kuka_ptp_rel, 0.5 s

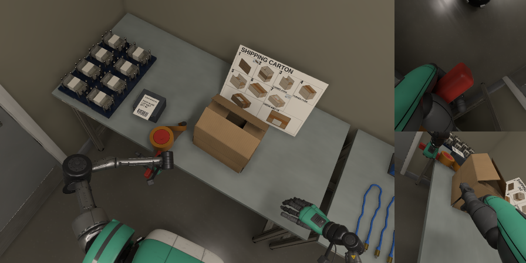R joints 9 112 -7 108 -24 55 107, 439 -307 1024, 8 18 -98, 38 91 20, 0, tips 55 104 74, 21 106 124, 4 111 126, -13 106 121, -32 101 104. L joints 83 58 -97 110 60 -94 -38, 423 339 817, 6 88 -47, 3 47 88, 46, tips 8 30 114, 19 -32 105, 6 -31 75, -8 -24 78, -27 -58 111. Torso joints 231. Base. Camera 96 20 2122, 41 12 -91, 44 -90 8

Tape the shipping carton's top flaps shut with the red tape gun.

R: PTP_REL {A1 12.34, A2 -11.15, A3 -10.98, A4 -1.93, A5 7.05, A6 -13.47, A7 -6.07}
R: SET_middle({middle_x 0.0, middle_y -2.7, middle_z -0.2})
L: PTP_REL {A1 -0.01, A2 0.04, A3 0.00, A4 -0.01, A5 0.00, A6 0.05, A7 -0.04}
L: GRIP(46.3)
